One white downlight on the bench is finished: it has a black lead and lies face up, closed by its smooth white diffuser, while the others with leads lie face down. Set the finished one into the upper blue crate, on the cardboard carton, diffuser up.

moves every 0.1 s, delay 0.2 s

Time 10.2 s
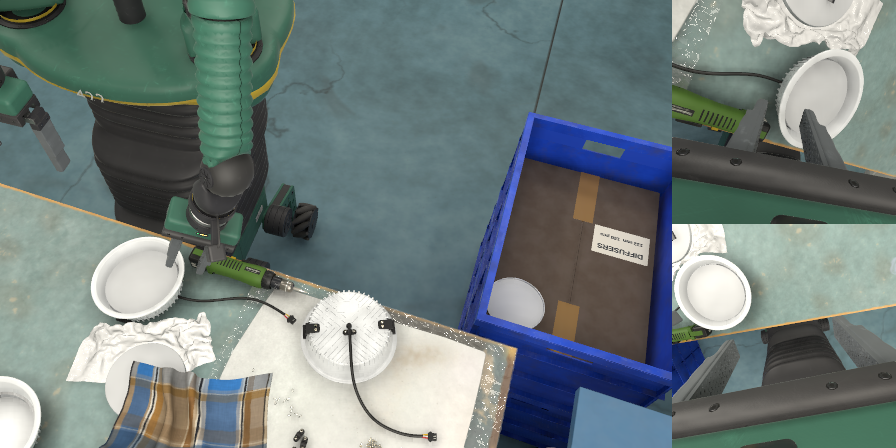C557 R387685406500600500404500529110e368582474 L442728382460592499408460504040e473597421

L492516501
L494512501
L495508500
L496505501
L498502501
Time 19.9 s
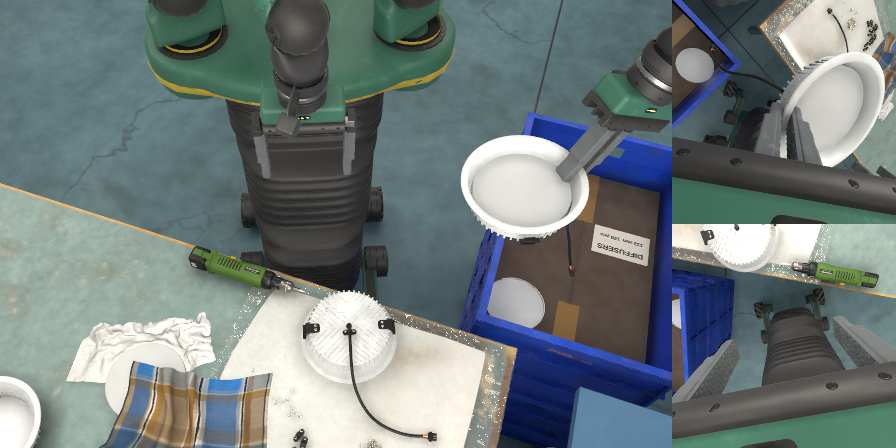C557 R495685399500600500400500495110e453582457 L585668383463592485413460472009e564588454

L504499504500497500500
L509501508500494500500
L516503512499491501500
L522504515500489501500
L527506519500486500500
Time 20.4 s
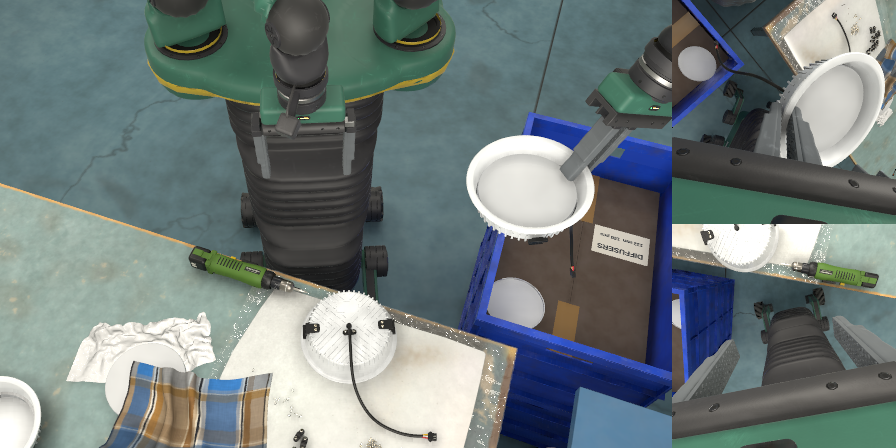C557 R495685399500600500400500495110e453582457 L588669385464592483414460467009e564588455

L531508521500483500500
L533509523500482500500
L533510525500482500500
L533512526500482500500
L533513526500482500500
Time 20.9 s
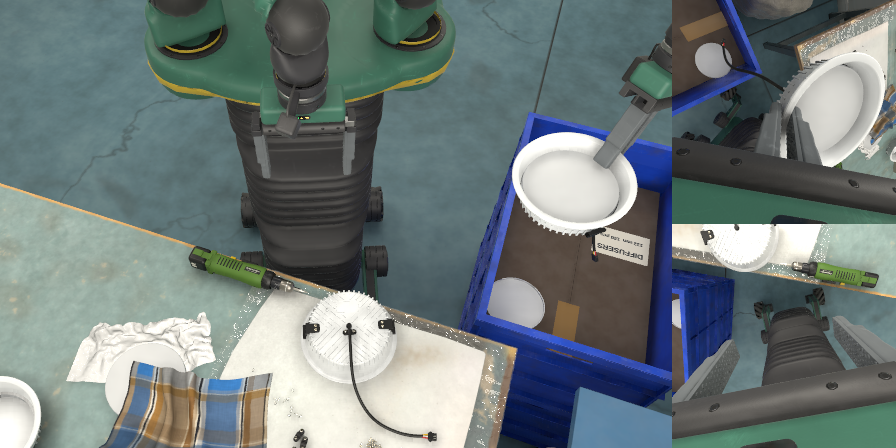C557 R495685399500600500400500495110e453582457 L604674395470592473427460444009e566587459

L532515527500482500500
L531516529500482500500
L530517530500482500500
L530519531500481500500
L529522533500481500500
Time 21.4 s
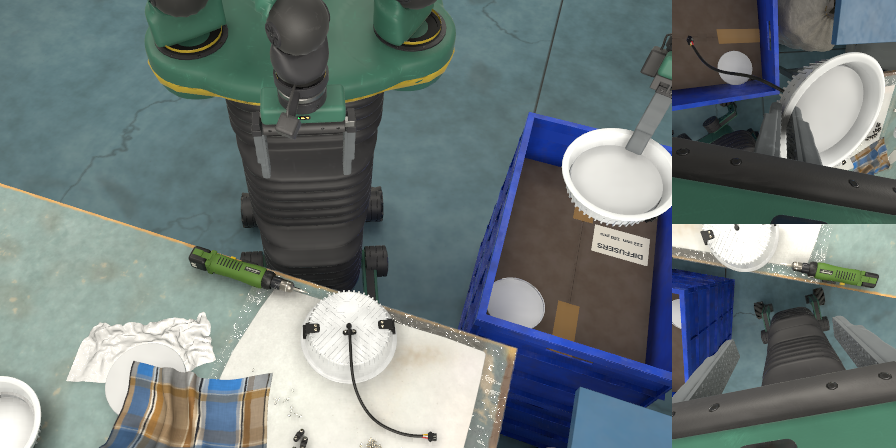C557 R495685399500600500400500495110e453582457 L622683409480592465450460423009e571588463

L528524535500482500500
L526526536500482500500
L524530536500482500500
L522534535500483499500
L521537533500485499500
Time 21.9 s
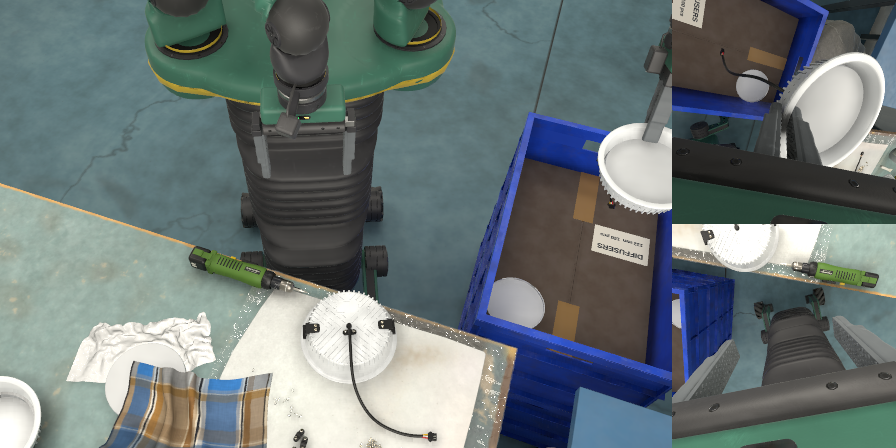C557 R495685399500600500400500495110e453582457 L637696425491592461477460411009e578591466

L517541529500487500500
L514545524500489500500
L511548518500492499500
L509550514500494499500
L505551509500496499500
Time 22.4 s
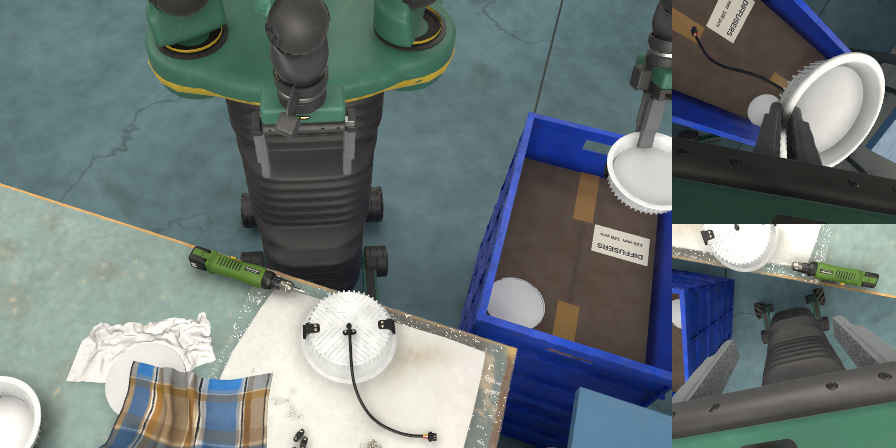C557 R495685399500600500400500495110e453582457 L648721442502592461503461408009e591600469

L502552505500497499500
L500552502
L499552500
L499552499
L499551499
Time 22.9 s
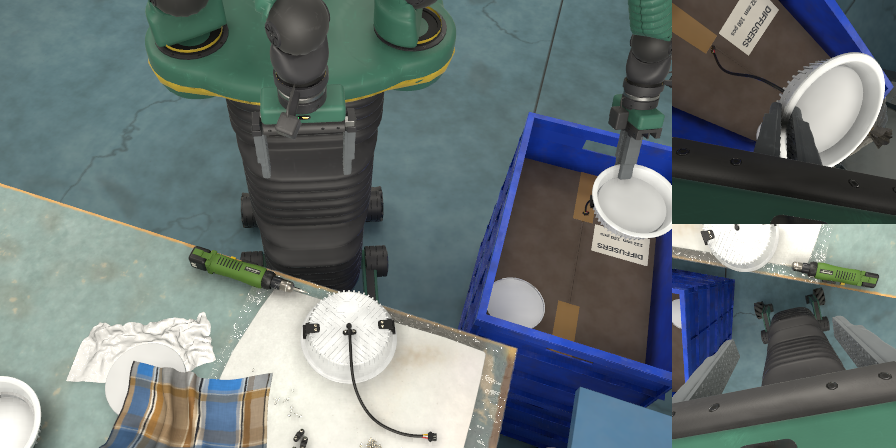C557 R495685399500600500400500495110e453582457 L651750446505592462509462408009e606617472

L499549499
L499546499
L499542499
L500539499
L500535499
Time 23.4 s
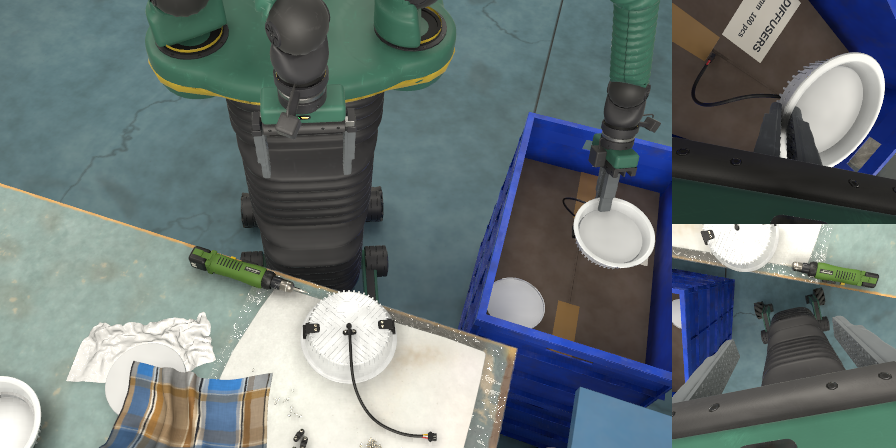C557 R495685399500600500400500495110e453582457 L651778445505592462509462408009e615641476

L499532499
L499528499
L499524499
L500520499
L500518499
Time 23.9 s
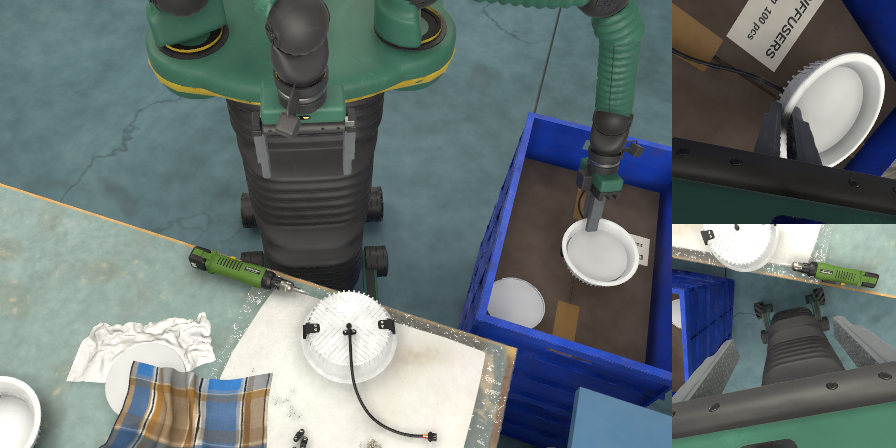C557 R495685399500600500400500495110e453582457 L651797446505592462508462408009e617660477

L499514500
L499511500
L499507500499500500500
L499504500
hold
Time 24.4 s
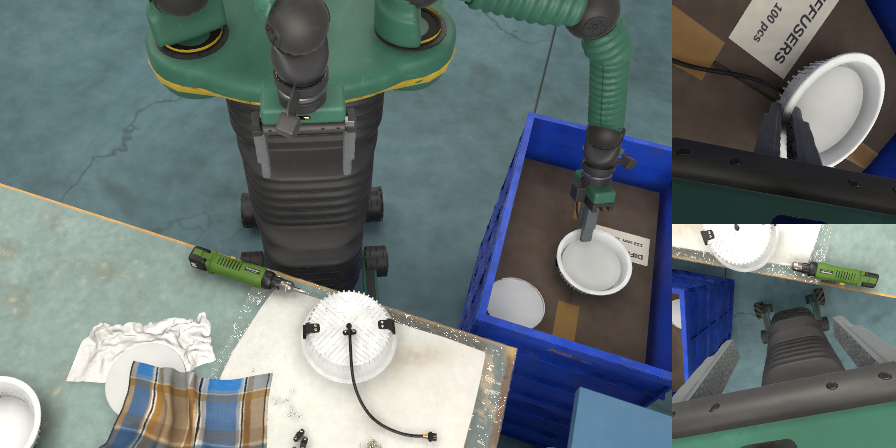C557 R495685399500600500400500495110e453582457 L651806445505592462508461408009e616671477

hold
hold
hold
L500498500499500499500
hold
hold
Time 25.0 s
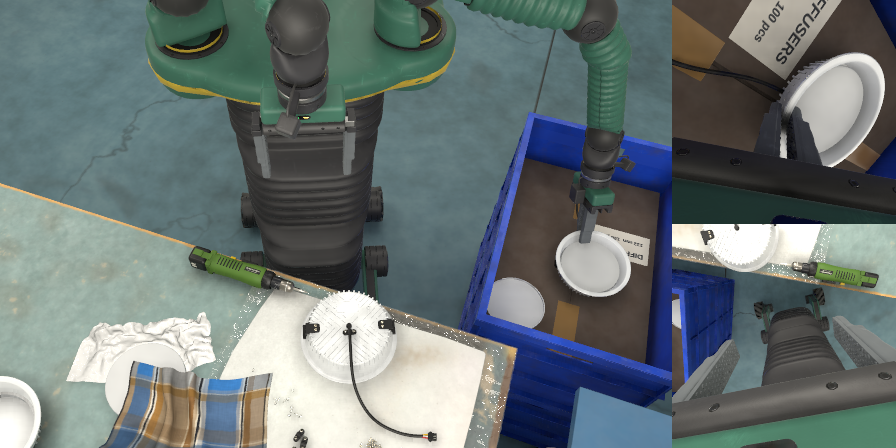C557 R495685399500600500400500495110e453582457 L651807445505592462508461408009e615673476

hold
L499497500500500500527
hold
hold
hold
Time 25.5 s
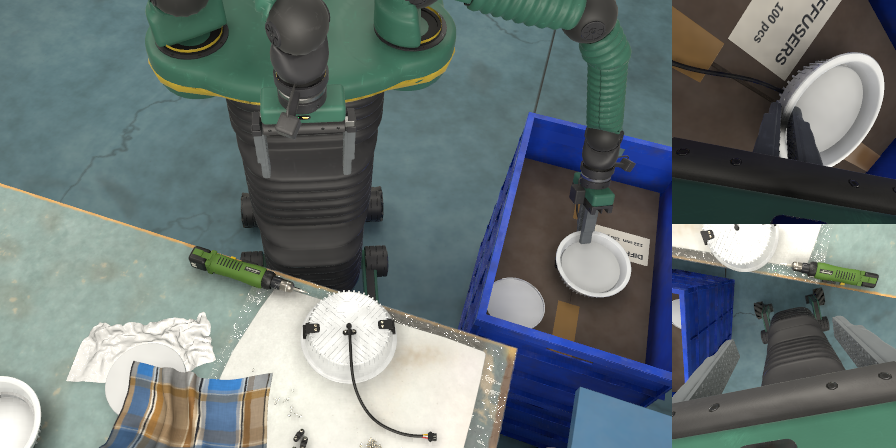C557 R495685399500600500400500495110e453582457 L651808445506592462508461408017e615673477

hold
L499492503
L499485506
L498476509
L498469511500500500514
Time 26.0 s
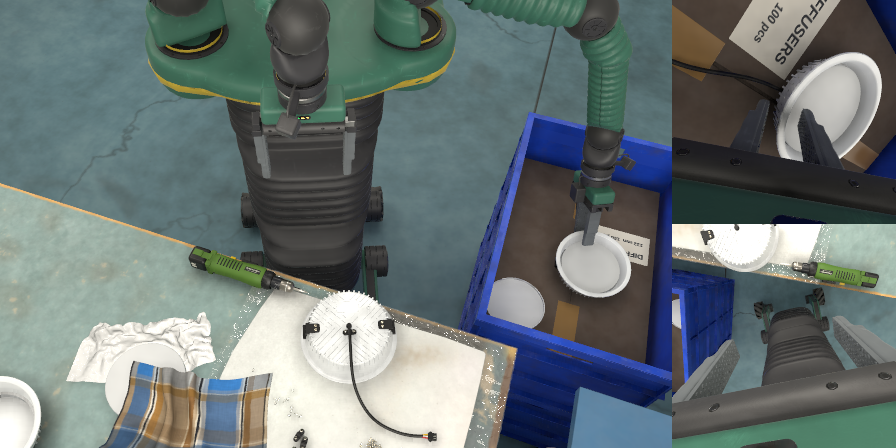C557 R495685399500600500400500495110e453582456 L651806446506592461508461408036e616672477

L498460511e503462504
L498453508499500501535
L498449505
L498448503500500500526
L499447501
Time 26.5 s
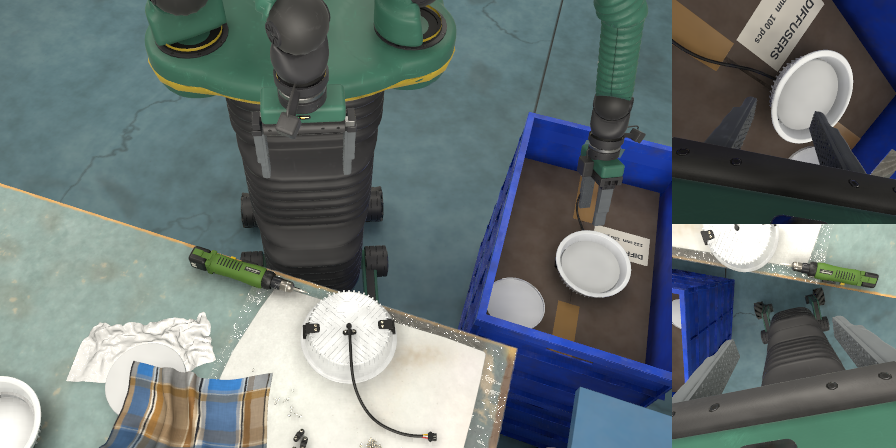C557 R495685399500600500400500495110e453582456 L650787450506592461508461408070e617654481

L499449500500501501518
L499456500
L499463500500500501507
L499472501
L500480501
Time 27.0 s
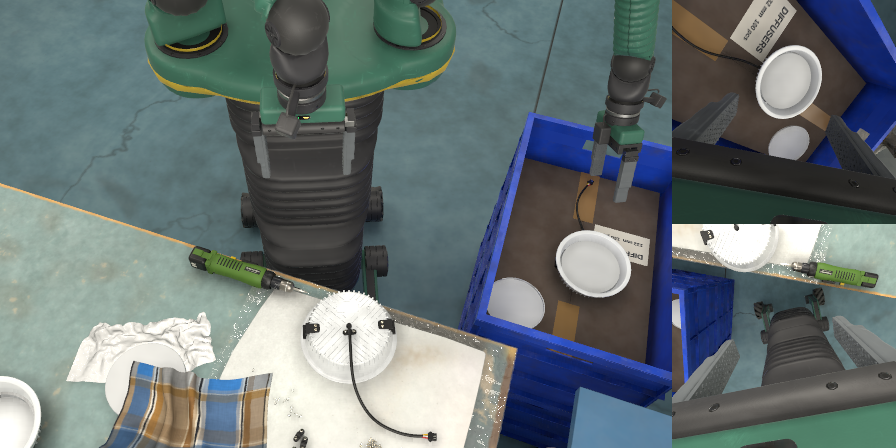C557 R495685399500600500400500495110e453582456 L650762450506592461508461408109e612630480

L499489501
L499495500
hold
hold
hold
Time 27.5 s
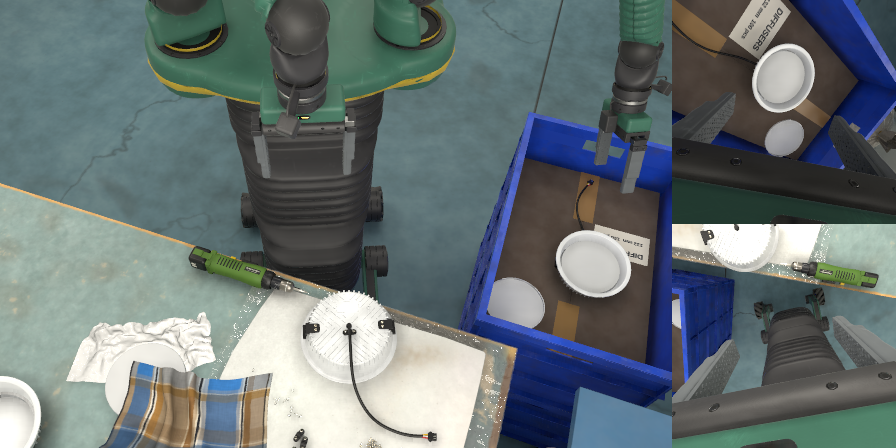C557 R495685399500600500400500495110e453582456 L650755451506592461508461408110e609623478

hold
hold
hold
hold
hold
